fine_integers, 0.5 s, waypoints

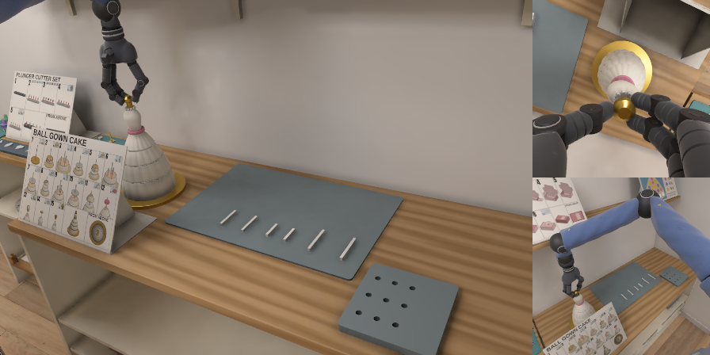R 799 8 331, 1 1 -100, -31 95 0, 17, tips 0 -20 174, 15 22 177, -15 18 176. Base. Camera -150 -1113 788, 72 49 -49, 52 -85 -10
79858,826,33141,-4942,30893,99,1709,0,-1987,17401,1517,2157,17685,-1517,1787,17603,0,0,0

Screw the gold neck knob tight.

79161,812,33193,10114,29715,76,201,0,403,16285,1517,-41,16795,-1517,19,16873,-4,-1,-4
